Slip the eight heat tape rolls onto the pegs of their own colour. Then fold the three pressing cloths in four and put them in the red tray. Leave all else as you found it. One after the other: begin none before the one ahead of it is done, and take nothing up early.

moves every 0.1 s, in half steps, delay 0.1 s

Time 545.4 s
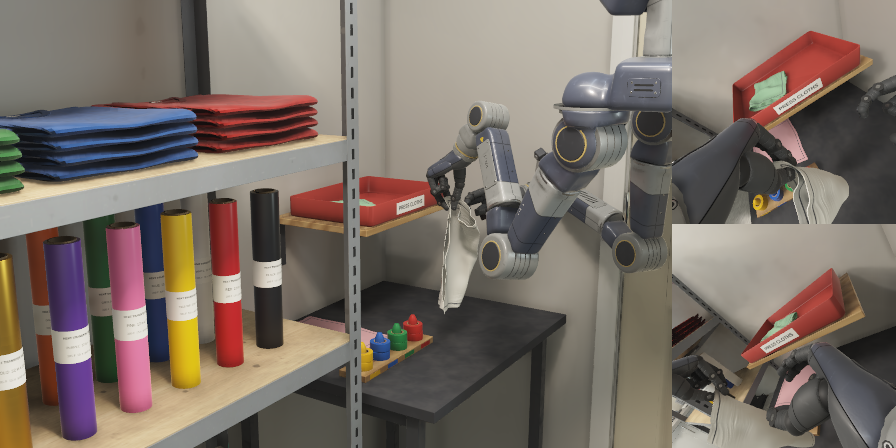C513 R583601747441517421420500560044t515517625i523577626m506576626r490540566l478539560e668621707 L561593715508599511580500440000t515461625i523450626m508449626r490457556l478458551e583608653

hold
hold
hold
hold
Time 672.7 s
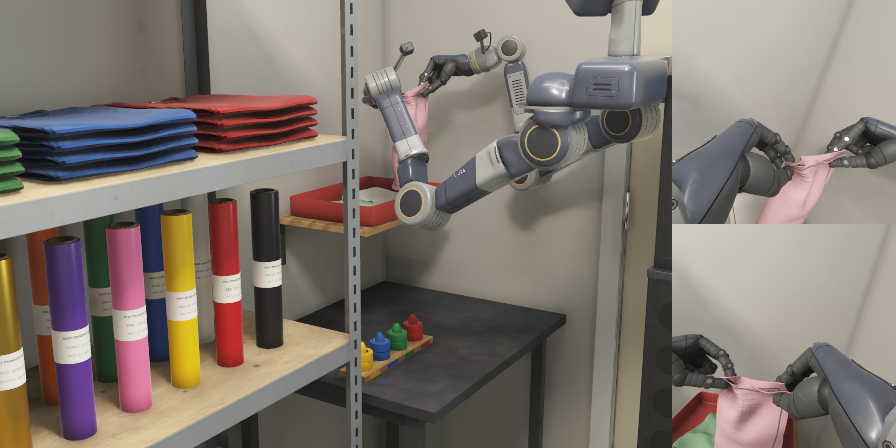C513 R551532782435574487438457566000t515538625i523550625m504550626r490543556l478542551e616581762 L534536766554545571565531431000t515458622i523445624m505447624r490457556l478459551e541582664

R477494519 L477496519
R477498521 L477498519502500502500
R479500521502502502500 L477500519
R479498519 L477500519502498502500
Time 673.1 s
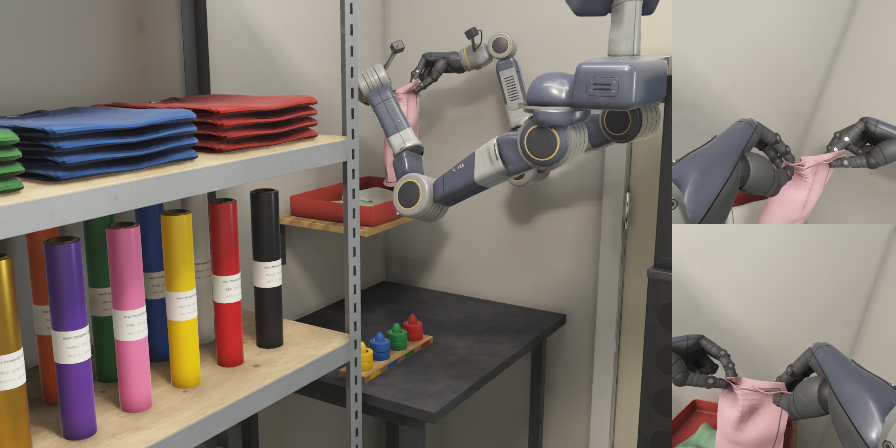C513 R545532787434574488438456565000t515538625i523550625m504550626r490543556l478542551e615579763 L528535770554545571564533430000t515458622i523445624m505447624r490457556l478459551e541578667

R479498519 L477498519
R479498517 L477498519502500502500
R479500517500500502500 L477498519
R477498517 L479498519
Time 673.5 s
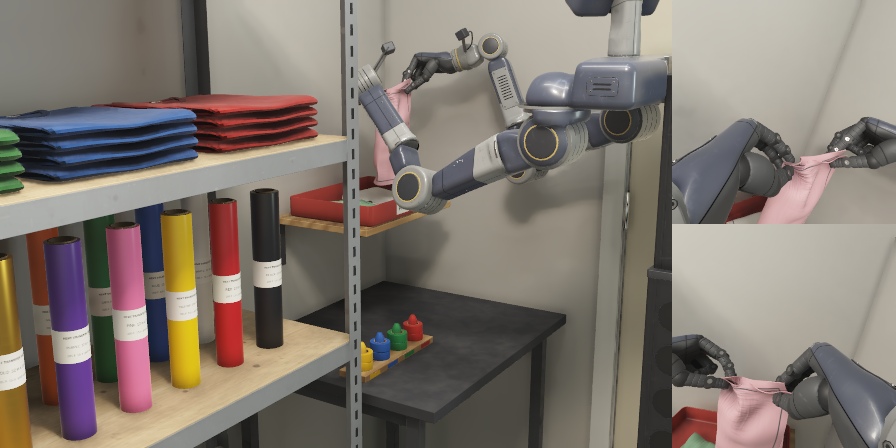C513 R541532792434574488439456565000t515538625i523550625m504550626r490543556l478542551e614578763 L523535776554545572564534431000t515458622i523445624m505447624r490457556l478459551e541574670

R477498519502500502500 L479498519502498502500
R477496519 L477500519
R477498521 L477498519502500502500
R477498521 L479498519
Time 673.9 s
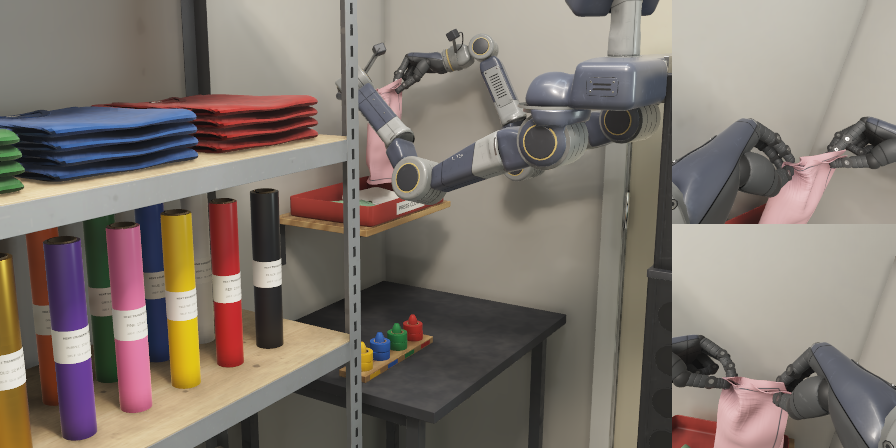C513 R535532796433574489439455565000t515538625i523550625m504550625r490543556l478542551e613575764 L518535781553544572564536432000t515458622i523445624m505447624r490457556l478459551e541569673

R477498521 L477498517502500502500
R477498519502500502500 L479500517
R479502519 L479502515502498502500
R481504517 L479504515
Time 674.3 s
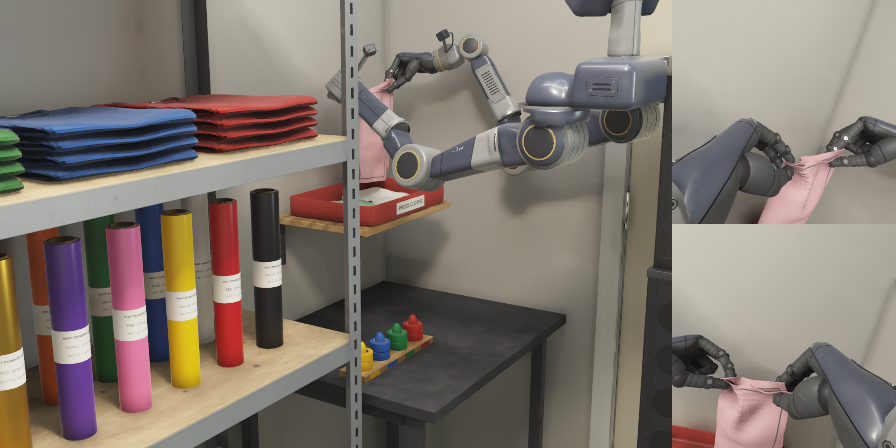C513 R530532802433573489439454564000t515538625i523550625m504550625r490543556l478542551e612572764 L513536785553544572563537432000t515458622i523445624m505447624r490457556l478459551e541564676

R487510513 L485510511
R492518506 L494516504
R498520500498502500500 L500518500
R502514496498500498500 L502516498
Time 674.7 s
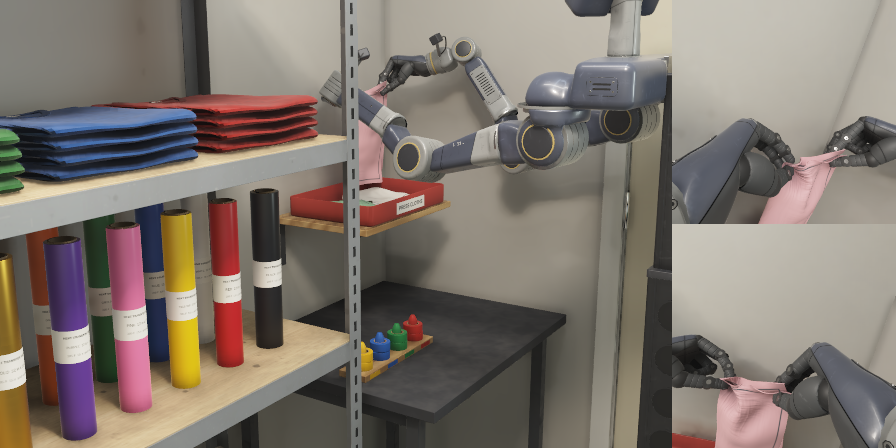C513 R527535805433573489439454565000t515538625i523550625m504550625r490543556l478542551e612573764 L509539788552544573563538432000t515458622i523445624m505447624r490457556l478459551e542562678

R502506494
R502502496
hold
hold
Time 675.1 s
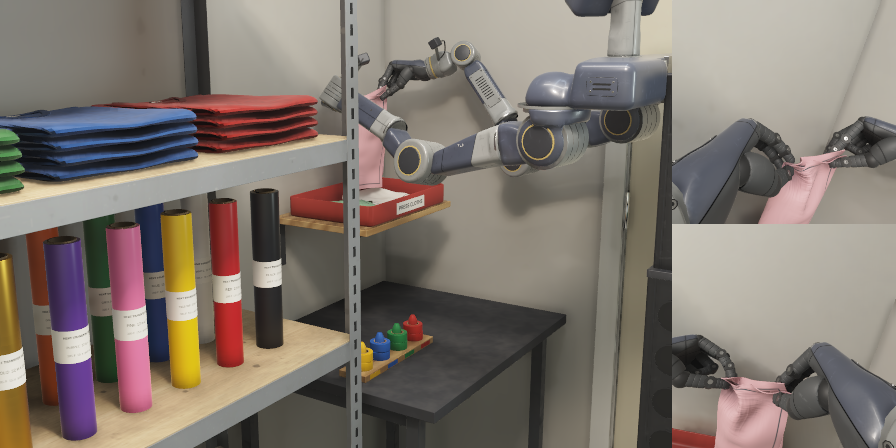C513 R527537805434574488439455565000t515538625i523550625m504550625r490543556l478542551e612574764 L510540788552544573563538432000t515458622i523445624m505447624r490457556l478459551e542563678

hold
hold
hold
hold
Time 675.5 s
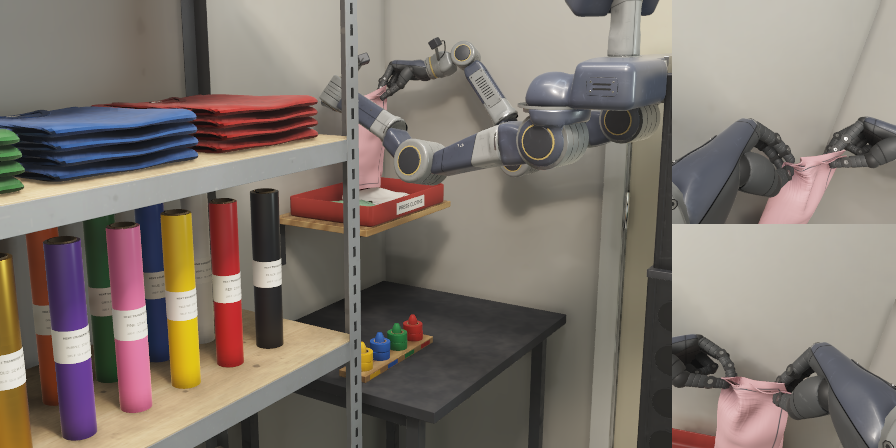C513 R527537805434574488439455565000t515538625i523550625m504550625r490543556l478542551e612574764 L509540788552544573563538432000t515458622i523445624m505447624r490457556l478459551e542563678

L504500496
hold
hold
hold
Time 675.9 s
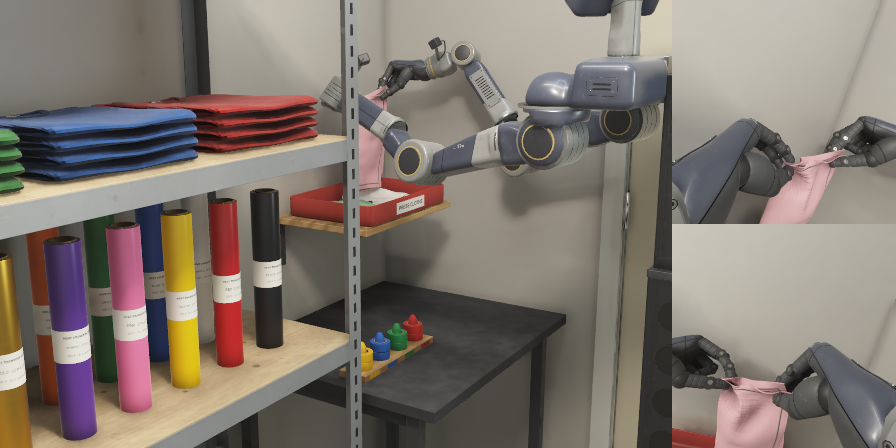C513 R527537805434574488439455565000t515538625i523550625m504550625r490543556l478542551e612574764 L510541788552544573563538432000t515458622i523445624m505447624r490457556l478459551e542563678

hold
hold
hold
hold
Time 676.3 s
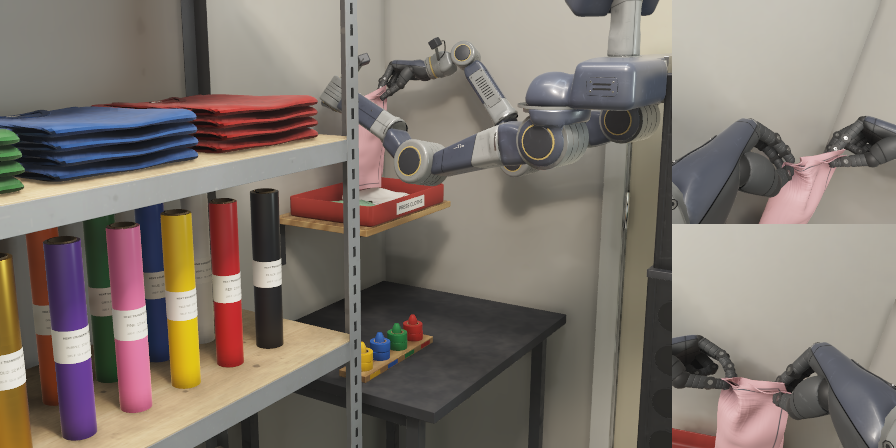C513 R527537805434574488439455565000t515538625i523550625m504550625r490543556l478542551e612574764 L510541788552544573563538432000t515458622i523445624m505447624r490457556l478459551e542563678

hold
R502504496 L504504496
R504510496 L504510494
R505516492498500498500 L505514490
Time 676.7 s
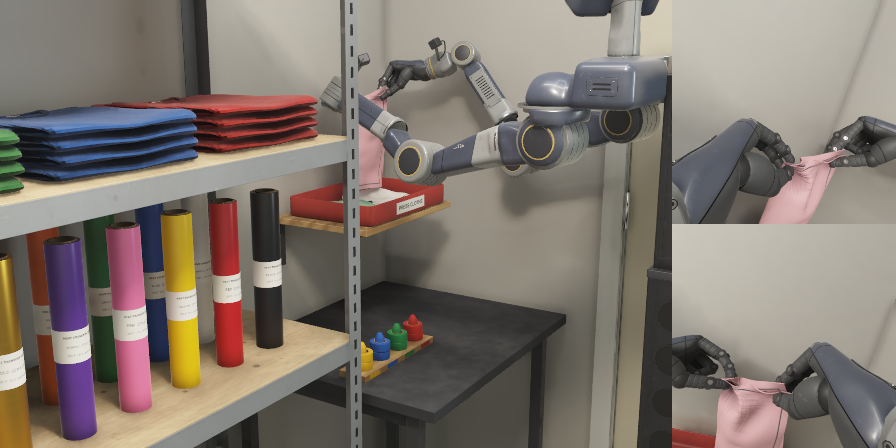C513 R527538804434574488439455565000t515538625i523550625m504550625r490543556l478542551e613575763 L510541788552544573563538432000t515458622i523445624m505447624r490457556l478459551e543564677

R509516489 L509516485e497520488
R515512483498500498500 L513514483500500498500e493520484
R519508479 L517508481498502498500e497518484
R519504479 L519504479498502498500e499518490
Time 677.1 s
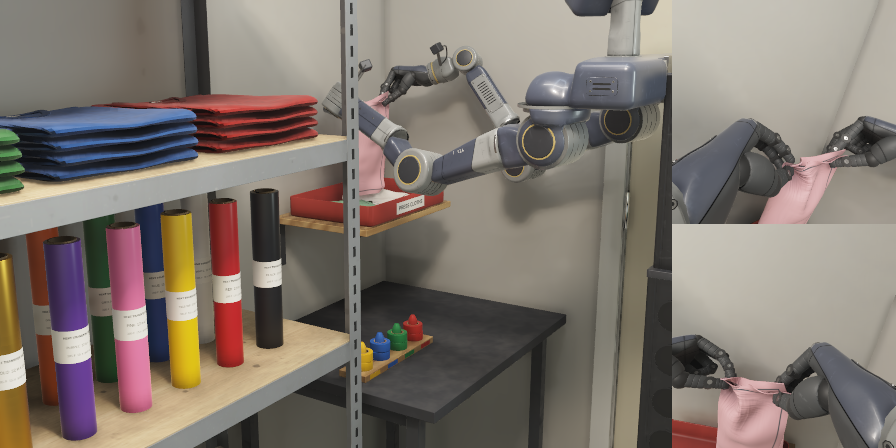C513 R529541802434574487438457566000t515538625i523550625m504550625r490543556l478542551e614579762 L511545786552544573564537432000t515458622i523445624m505447624r490457556l478459551e542570674

R519504481500500498500 L519504479498500498500
R519506481498500498500 L519506479498500498500
R517508479498500498500 L519508479498500498500
R517510479498500498500 L517508479498500498500
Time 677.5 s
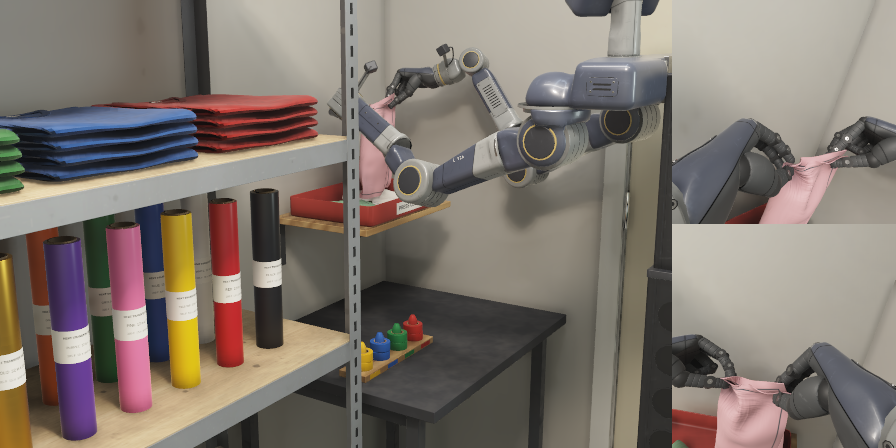C513 R533543798435575487438458566000t515538625i523550625m504550626r490543556l478542551e615582761 L515546782553544572564535431000t515458622i523445624m505447624r490457556l478459551e542575671

R517508479498500498500 L517506479498500496500
R517510481498500498500 L519508479
R519508481498500496500 L519508481498502498500
R519510481 L519510481
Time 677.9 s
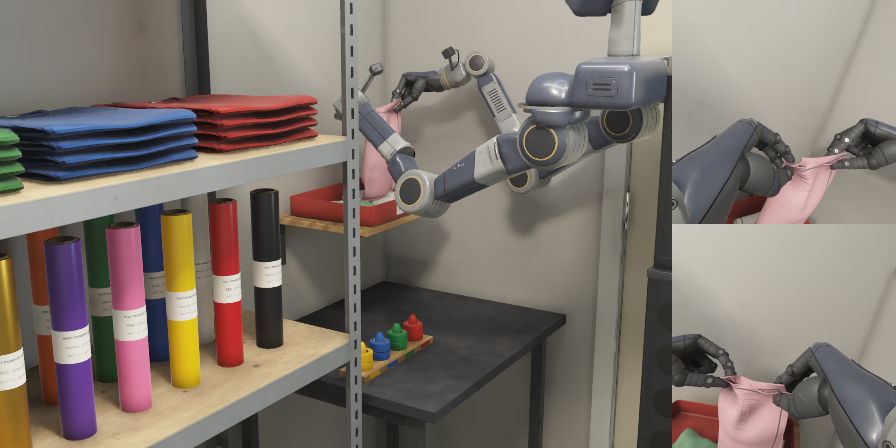C513 R536545794436576486438460567000t515538625i523550625m504550626r490543556l478542551e616585760 L519548778554544572565533431000t515458622i523445624m505447624r490457556l478459551e542580668

R517510483498500498500 L519510483
R515512481 L517514483
R515512481 L515514481
R515512481500498498500 L513514481
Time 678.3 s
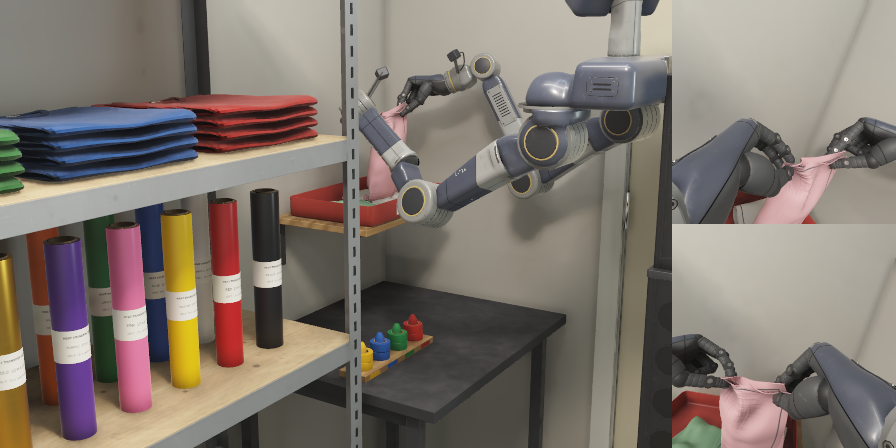C513 R540548791437576485437462568000t515538625i523550625m504550626r490543556l478542551e618588758 L522551774554545571564532431000t515458622i523445624m505447624r490457556l478459551e544585665

R513510483 L513512483
R511506487498500498500 L511508487
R507504492 L509504491498500500500
R504502494
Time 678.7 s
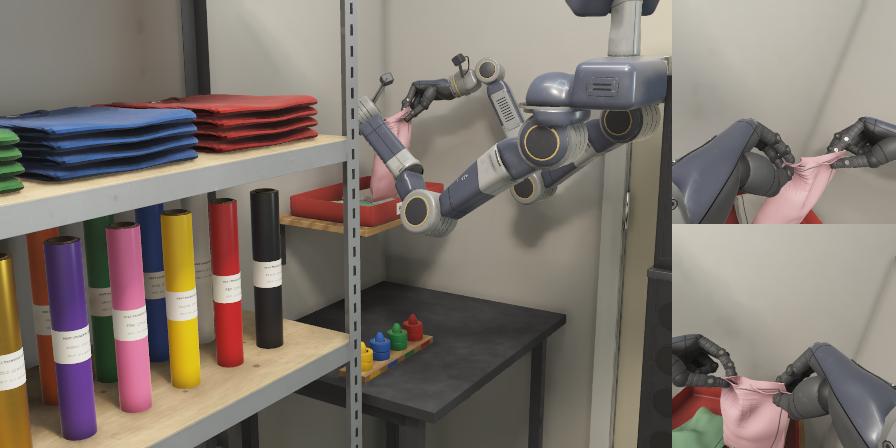C513 R542550788438577484437463568000t515538625i523550625m504550626r490543556l478542551e618590757 L524554772554545571564532431000t515458622i523445624m505447624r490457556l478459551e545588663

L504500496
hold
R502498498
hold
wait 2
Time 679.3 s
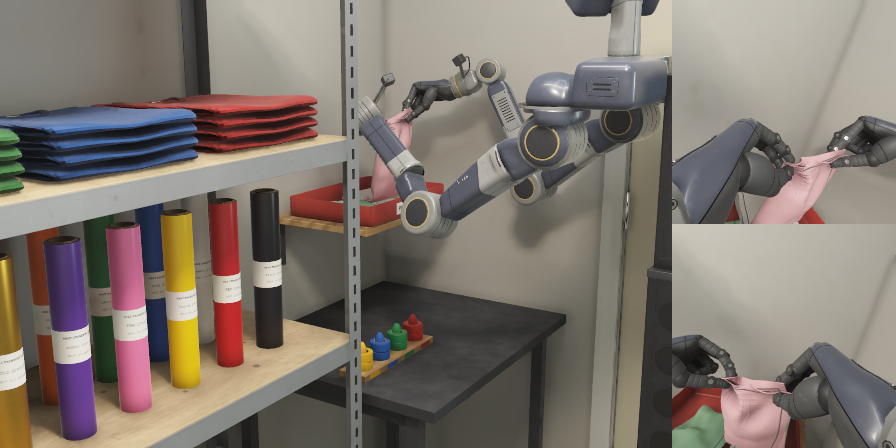C513 R542550787438577484436463568000t515538625i523550625m504550626r490543556l478542551e619590757 L524554771554545571564531430000t515458622i523445624m505447624r490457556l478459551e545588663

hold
R504504494 L504504494
R507512490 L507510488500500498500
R513518485498500498500 L511518483
R515520483 L513522483498500498500
R515524483498500498500 L515524483496500498500
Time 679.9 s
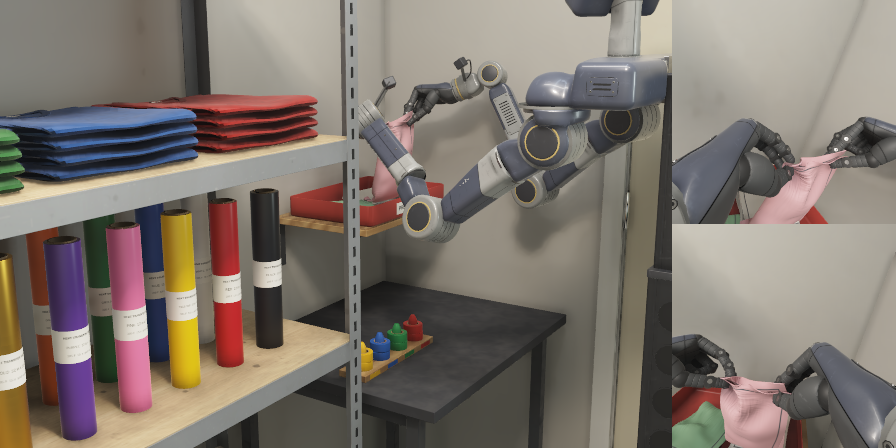C513 R544553785439577483436464568000t515538625i523550625m504550626r490543556l478542551e620594755 L526557769555545571565530430000t515458622i523445624m505447624r490457556l478459551e546592661

R513524483498500496500 L515522483498500498500
R513526485498500496500 L513524483498500498500
R511526487496500496500 L511524485498500498500
R511526487 L511526485
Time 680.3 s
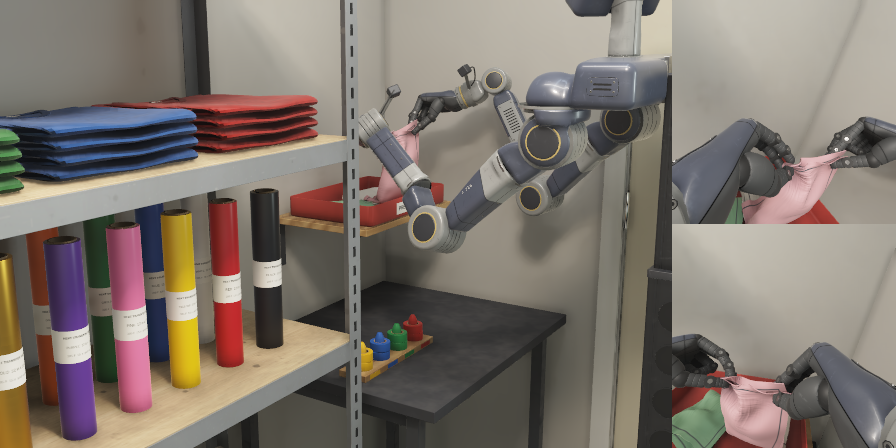C513 R546559782440578482436467569000t515538625i523550625m504550626r490543556l478542551e623598752 L529562766555546570566528430000t515458622i523445624m505447624r490457556l478459551e549596658

R509526487498498496500 L513530487498500498500
R509526487496498496500 L513530487
R509526485496500496500 L511528487498502498500
R507526486496500496500 L509528487498502496500
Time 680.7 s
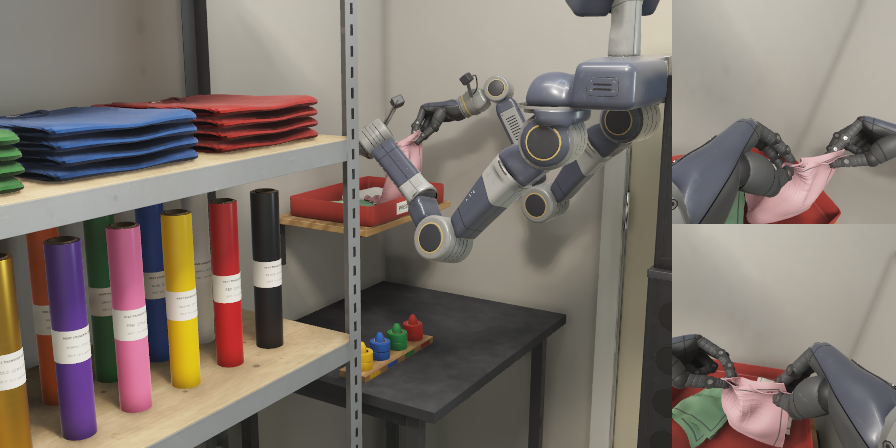C513 R548565780442579479434471570000t515538625i523550625m504550626r490543556l478542551e625602749 L531569763556546569566526429000t515458622i523445624m505447624r490457556l478459551e552600655

R507526488496500496500 L509528487496500496500
R509528487496500496500 L509530489494498496500
R509528489496500494500 L509528489494498496500
R505526492496500494500 L505520492494496498500
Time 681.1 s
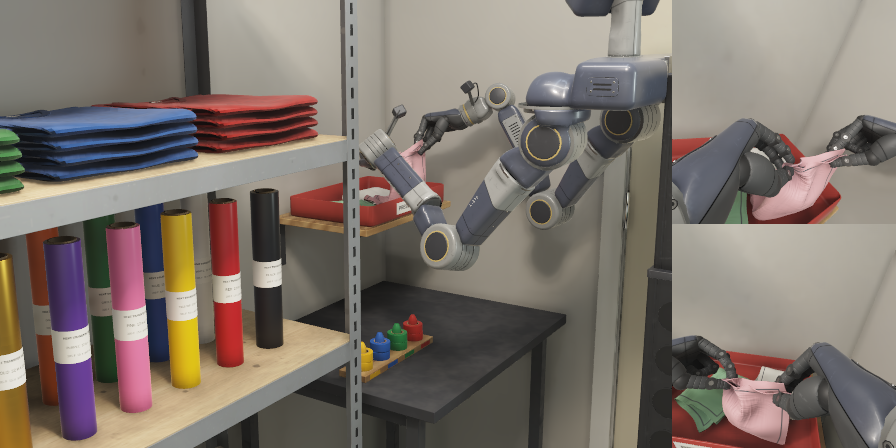C513 R550572777445580476434475571000t515538625i523550625m504550626r490543556l478542551e628605747 L533576761557547568567522429000t515458622i523445624m505447624r490457556l478459551e555604653

R502524496496500496500 L502514496494494500500
R502518498496500496500 L500510498494496500500
R502514500e508502504 L502506498496498500500
L502502498
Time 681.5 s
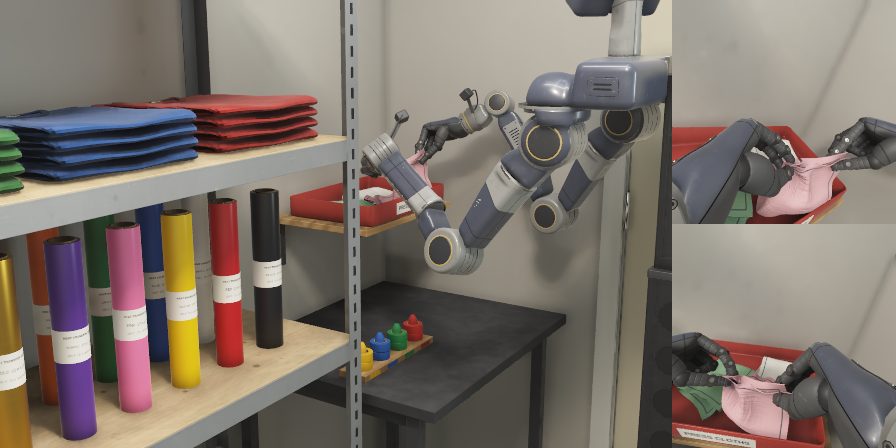C513 R550576777447581474433479571000t515538625i523550625m504550626r490543556l478542551e629606746 L533579761555549567569518430000t515458622i523445624m505447624r490457556l478459551e556604652

hold
hold
hold
R498500502498500498500 L498498502498498500500
R494502504496500496500 L496500506494494498500e488490503
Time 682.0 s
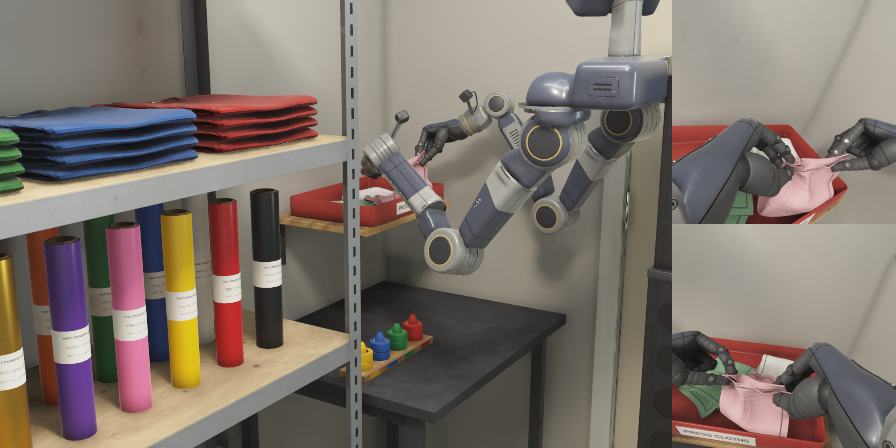C513 R550577777447581474433480571000t515538625i523550625m504550626r490543556l478542551e629606746 L533579761555550567569518430000t515458622i523445624m505447624r490457556l478459551e555604652

R493504508496500494500 L493502510492492498500
R489506513494500494500 L489502511492490500500
R487504513494500494500 L491502513490490501500
R487504513494500492500 L491502513490490499500
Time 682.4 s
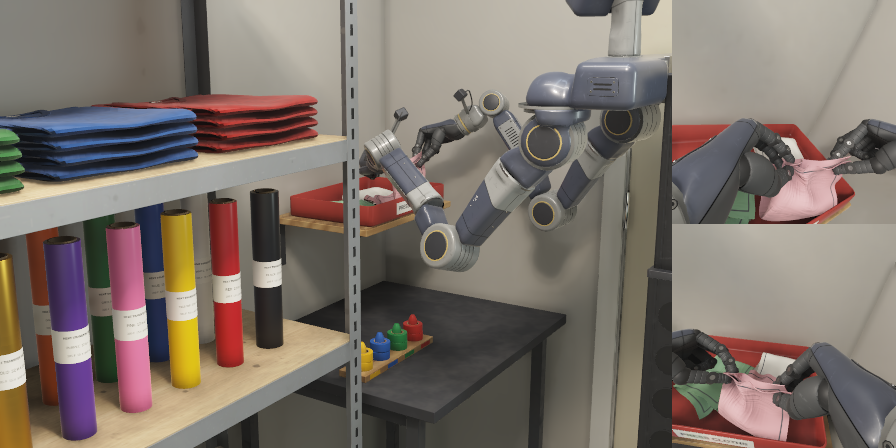C513 R548578780451582470432486572000t515538625i523550625m504550625r490543556l478542551e627603748 L530580763551553568574514434000t515458622i523445624m505447624r490457556l478459551e553602654

R487506513494500492500 L489504513492490498500
R487508513494500494500 L487504511492490498500
R487508513494500494500 L489508511490490497500
R487510513494500494500 L489510511490490497500
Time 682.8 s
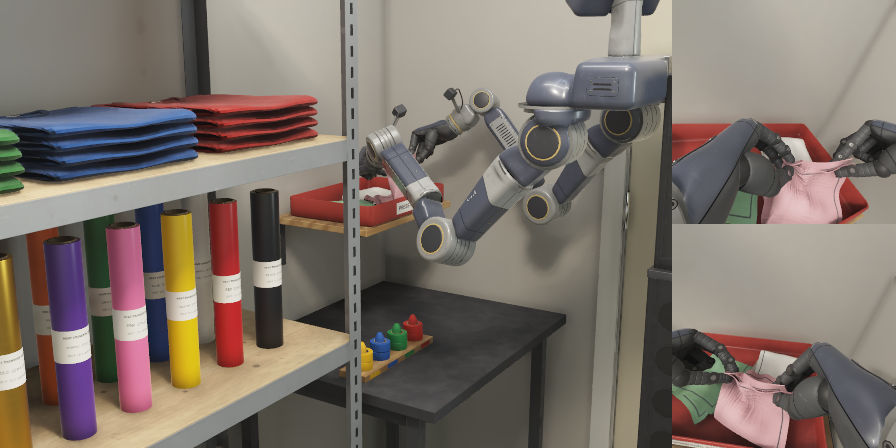C513 R545580783455582466431493572000t515538625i523550625m504550625r490543556l478542551e625600751 L527581767547557567579508439000t515458622i523445624m505447624r490457556l478459551e552599657

R487510511494500494500 L489510511492490496500
R487510511494502492500 L491508511492490496500
R489510511494502492500 L493508508490490497500
R489512511494500494500 L493508508490490497500
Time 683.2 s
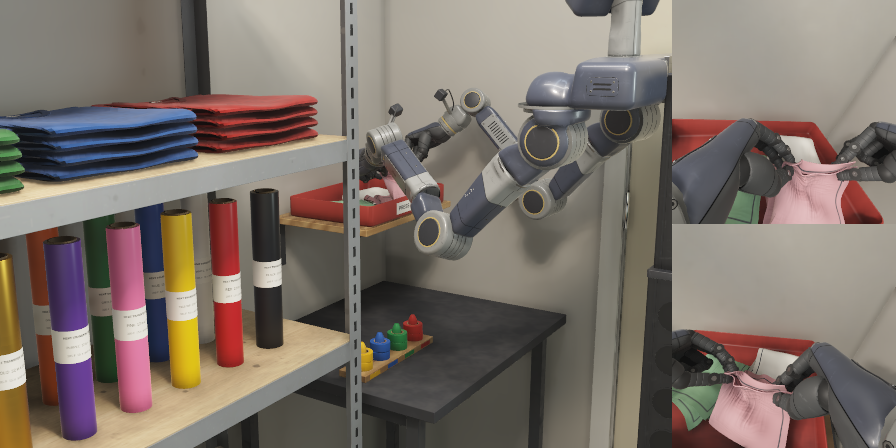C513 R541583786459583461432500573000t515538625i523550625m504550625r490543556l478542551e622597753 L525584769544561566583501444000t515458622i523445624m505447624r490457556l478459551e551597660

R489512511494500494500 L493510508492490496500
R489512511494500492500 L495510508492490498500
R489514511494500492500 L494512504490490497500
R491514509494500494500 L492514502490490497500
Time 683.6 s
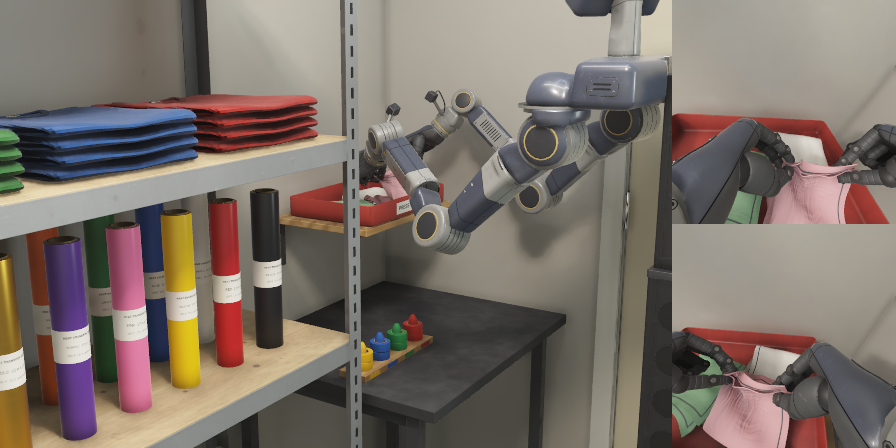C513 R539586788464582457432508573000t515538625i523550625m504550625r490543556l478542551e620594755 L523587772540565565587496451000t515458622i523445624m505447624r490457556l478459551e550594663

R491516509494500494500 L492512504492490496500
R493516508494500494500 L492512506492490496500
R492516506494500492500 L492514506492490495500
R494518504494502492500 L492518506492492493500
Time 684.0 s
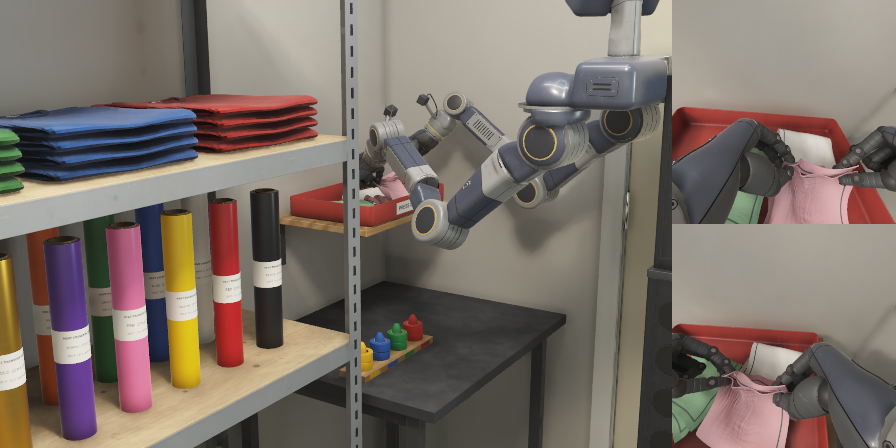C513 R537590791468582452432515572000t515538625i523550625m504550625r490543556l478542551e619591756 L521590773537568563590490458000t515457622i523445624m505447624r490457556l478459551e550592665

R494516504494502494500 L492516504492492493500
R496514504496500494500 L494514502494494494500
R498510502498500496500 L496510502496496496500
R498508502498500498500 L498506500498496496500
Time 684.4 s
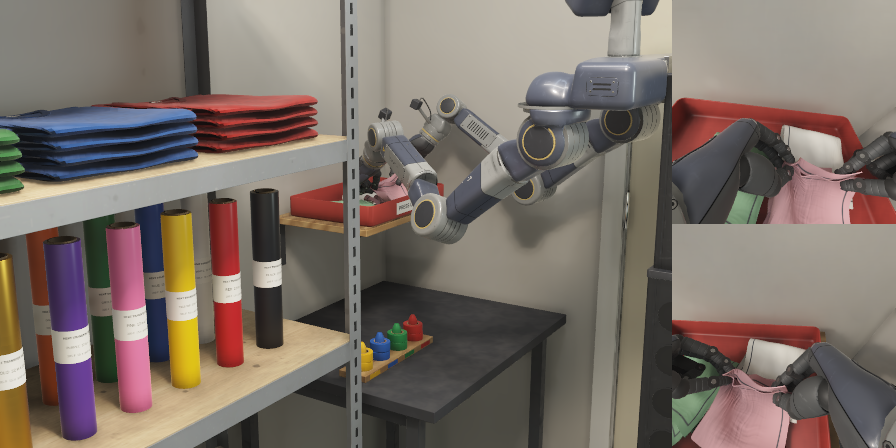C513 R535594792471581449433522571000t515538625i523550625m504550625r490543556l478542551e618590757 L519594775538569561591483463000t515457622i523445624m505447624r490457556l478459551e550590668

hold
hold
hold
hold
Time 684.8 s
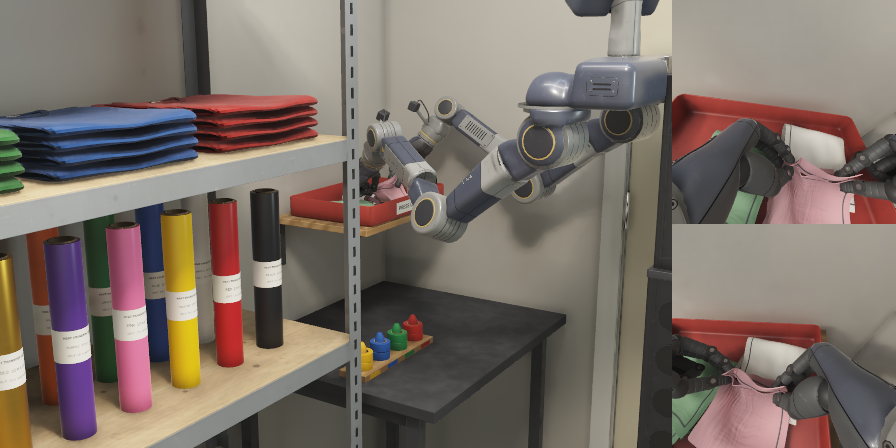C513 R535594792471580448433522571000t515538625i523550625m504550625r490543556l478542551e618589757 L519595775538569561592481465000t515457622i523445624m505447624r490457556l478459551e550590668

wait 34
R500502498498500498500 L500502498498500498500
R500504498498500496500 L498504498498500496500
R500504498498500496500 L498504498498500496500
R500506498498500496500t502519493i498491496m501492495 L500504498500500496500
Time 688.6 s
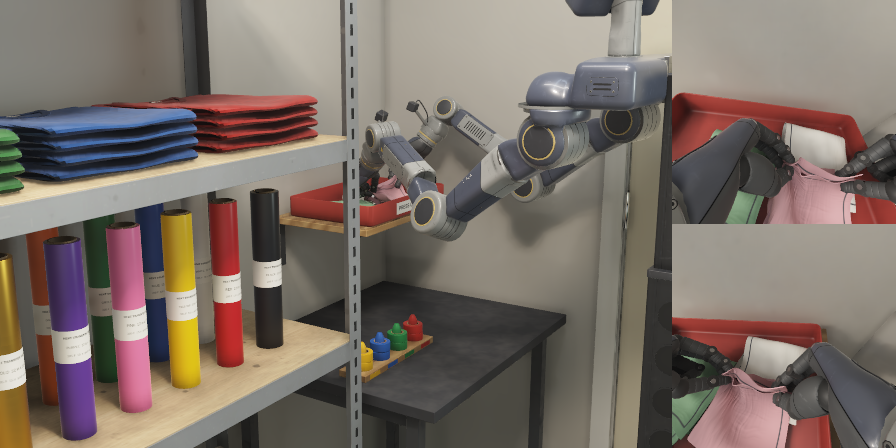C513 R535595792473580447434525571000t515538625i523550626m504550625r490543556l478542551e617588757 L518595775539569560591479465000t515457622i523445624m505447624r490457556l478459551e550589668

Rt502521492m501491495 L500502498500500498500
Rt503524491i497490496m500490495
Rt502526489i496489495m499488493
hold
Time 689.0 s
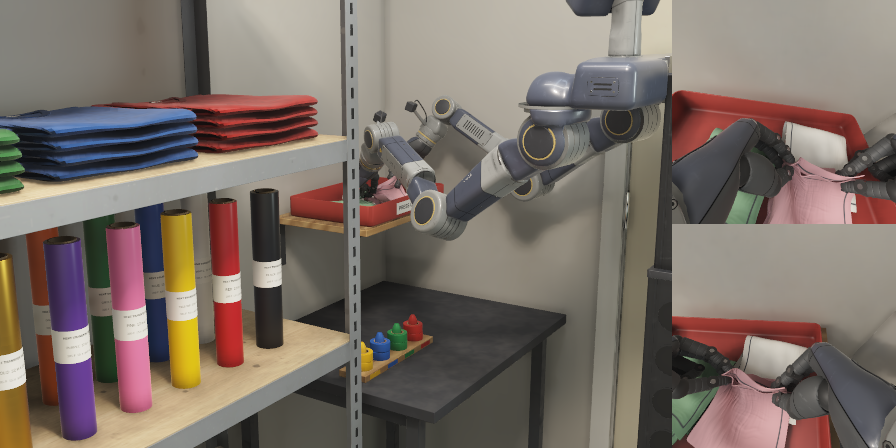C513 R535595792474581447434525571000t515538625i525549625m505550626r490543556l478542550e617588758 L518596775540569560591478465000t515457622i523445624m505447624r490457556l478459551e550589669

hold
Rt502526489m498488493
hold
L500498500
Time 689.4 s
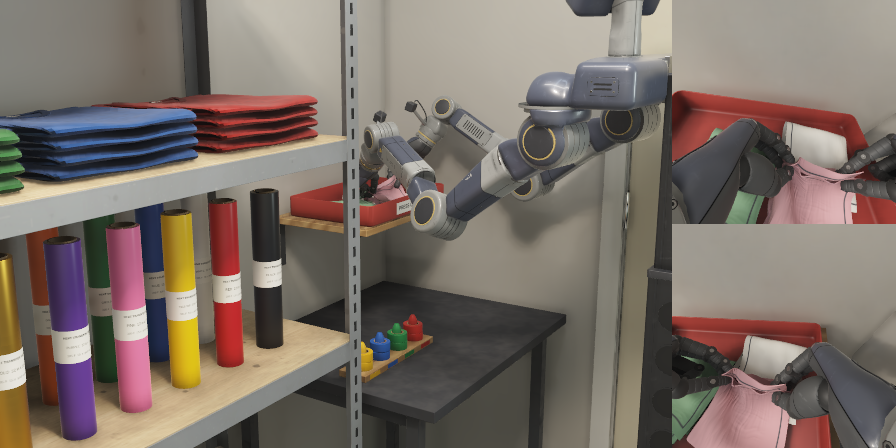C513 R535595792474581447434525571000t516539625i526550626m505550626r490543556l478542550e617588758 L518596775540569560591478465000t515457622i523445624m505447624r490457556l478459551e550589669

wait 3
Rt502522491i495490496m500490495l500500501 Lt502486494i499508497m501507496
Rt501510496i498499499m501500498r500498502 Lt501497498i500501499m501499499r500501502l501501503
Rt500494499i499511500m502512499r500498507l501498505 Lt500510501i500491501m501490501r500502507
Rt500487500i499511499m502517500r500499506l501497508 Lt499516502i500488501m500486501r500502508l501502507
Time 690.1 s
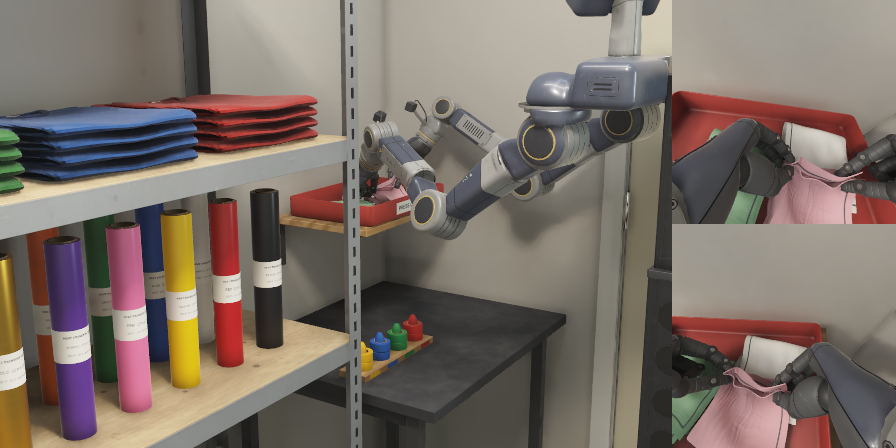C513 R535595792474581447434525571000t515540624i525552626m505552625r490541557l478542551e617588758 L518596775540569560591478465000t516458622i524444624m506446624r490458558l478459553e550589669

Rt499484500i499516499m501516500r500500504l501498508 L500500498t499516502i500489501m500487501
Rt499491501i499510500m500508501r500500502l500500506 Lt499509501i500495500m500494500r500501503
Rt500497500i500505500m500502500r500500502l500501505 Lt500503500m500499500r500500502l500500502
Rm500499500r500500502l499501505 Lr500500501
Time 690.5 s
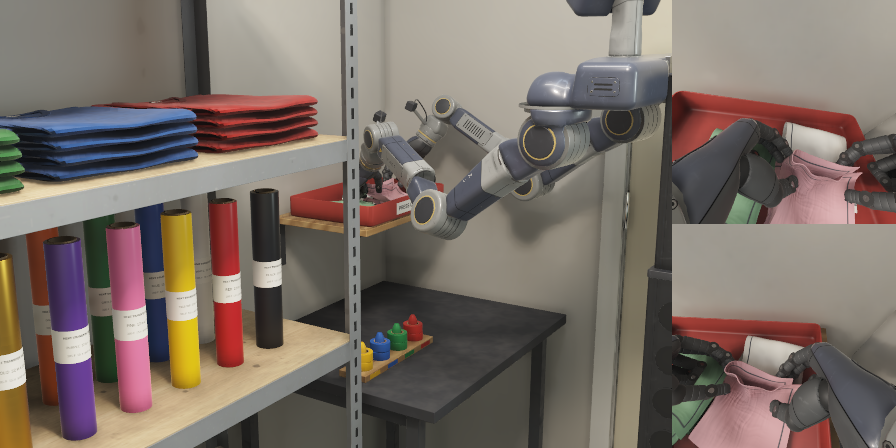C513 R535595792474581448434525571027t515526624i523568625m506568625r490541563l479538558e617588758 L518596775540569560591478465026t515474624i524433625m506432625r490460565l479461559e550589669

Rt500501500r500500502
hold
Rl499502502
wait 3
Rl500501501
hold
L502500500
Rl500501500
hold
hold
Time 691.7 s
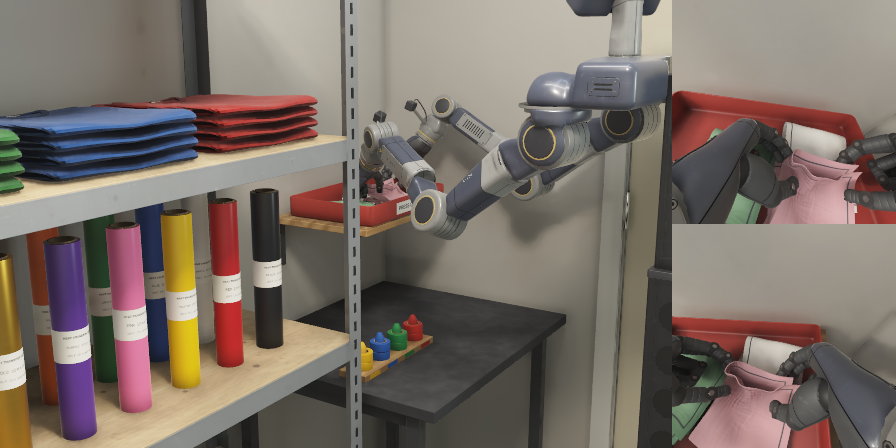C513 R535594792474581448434525571026t515526624i524568625m506567625r490541566l479540560e617588758 L518596775540569560591478465026t515474624i524433625m506433625r490459566l479461560e550589669

R502508498496498500500 L500500500498502500500
R502506498500498498500l499500501 L498498502496502502500
R500504498504498496500 L494496506494504506500
R500502498506496496500 L491496509494506506500
R498498498508496494500 L487496513494506506500
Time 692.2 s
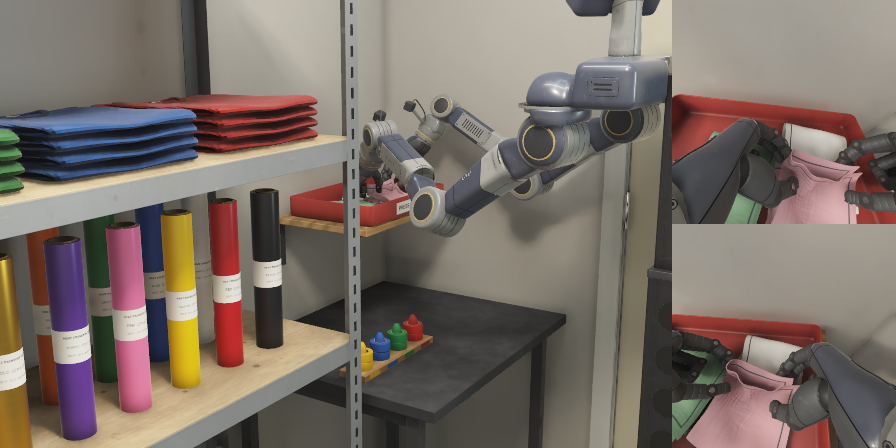C513 R535595793477583450434524571026t515526624i524568625m506567625r490541566l478539560e616587758 L517596776540572557591479463026t515474624i524433625m506433625r490459566l479461560e549586671

R496494500510496493500 L481494517496506506500
R490490505510498497500l500500499 L479492519498508506500
R487490509510498499500 L481490517500508506500
R481494513510498499500l501499499 L485486511502508508500
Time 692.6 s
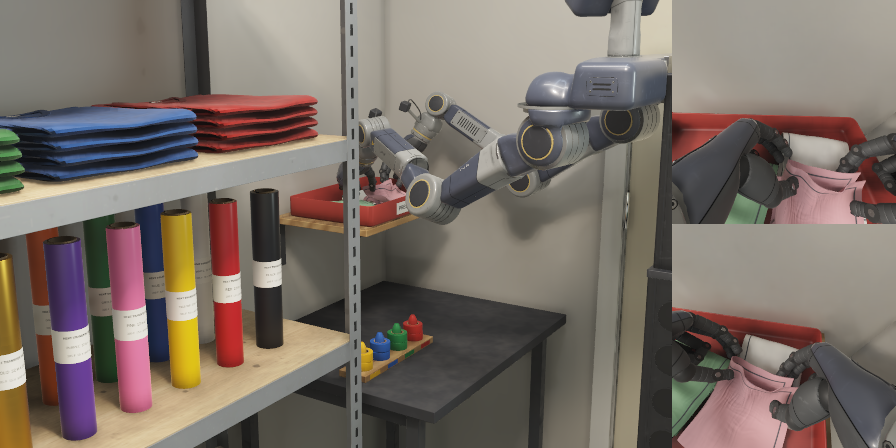C513 R533594794481587455433522571026t515526624i524568625m506567625r490541566l478540560e615584759 L513595781540575553589482459026t515474624i524433625m506433625r490459566l479461560e548579675

R477494517508498502500 L488484507502508508500
R481486517508500505500 L490480505502506508500
R487480515507502510500 L494478502504506506500
R493474512505502512500 L498472498504508506500
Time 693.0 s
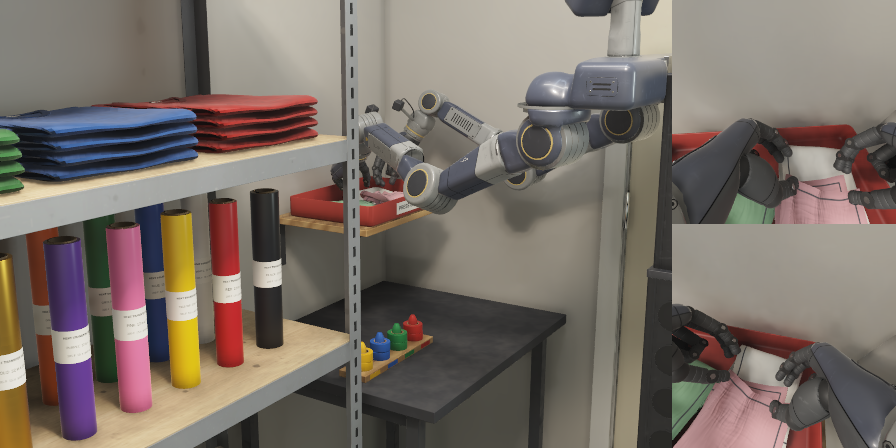C513 R528592799479590461432516572026t515526624i524568625m506567625r490541566l479539560e613580760 L510592783538576552588488453026t515474624i524433625m506433625r490459566l479461560e547576676

R501470510505500512500 L498468492504508506500
R506466504505500510500 L501466490504508506500
R510464497502500508500 L503466488502508506500
R512462495500500508500 L503466488502508506500
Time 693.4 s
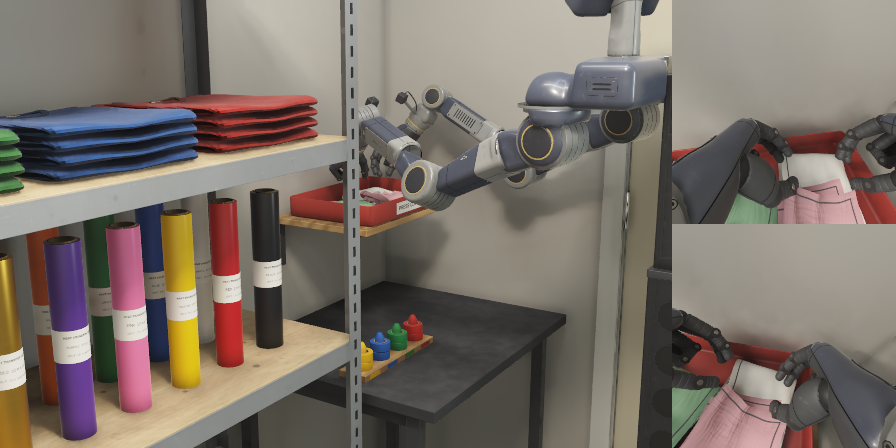C513 R528586801473589463432509573026t515526624i524568625m506567625r490541566l479539560e613580761 L510585782538576552585493448026t515474624i524433625m506433625r490459566l479461560e546575676

R512462495500500508500 L503466490504506504500
R512464495502500508500 L501468490502506504500
R512466495502500508500 L499468490502508504500e488482495
R512470495500500506500 L499470490502508504500
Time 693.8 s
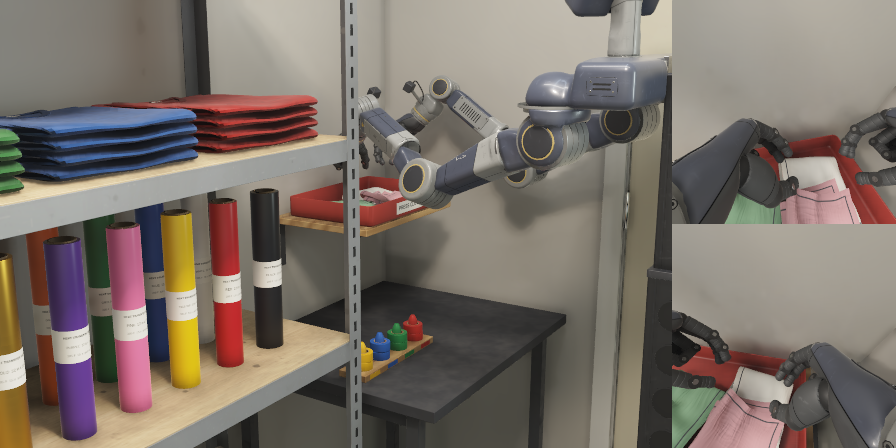C513 R530578800467588465431504573026t515526624i524568625m506567625r490541566l479539560e614580761 L510578780538577552582497443026t515474624i524433625m506433625r490459566l479461560e544573675

R510472495500500506500 L501474490502506504500
R506476494 L505480492502504504500
R504484494500500502500 L505486492502502502500
hold
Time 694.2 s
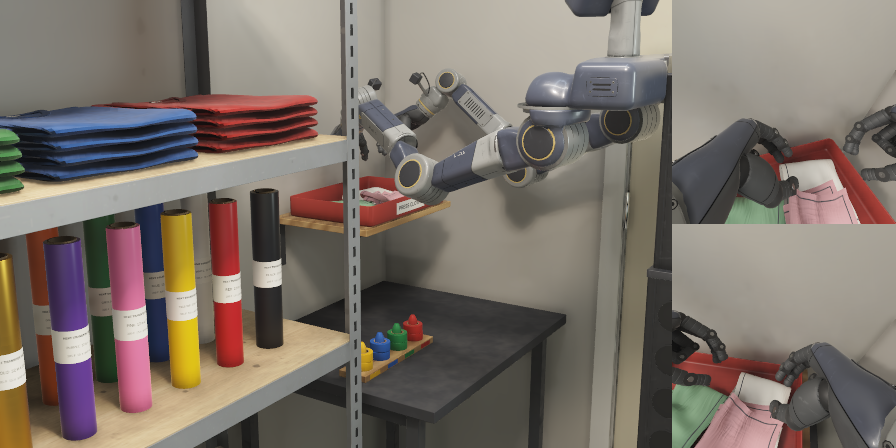C513 R531573800464587465431501573026t515526624i524568625m506567625r490541566l479539560e614580762 L510573779538577551580500440026t515474624i524433625m506433625r490459566l479461560e543572674

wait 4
L502498496
hold
L502498496
hold
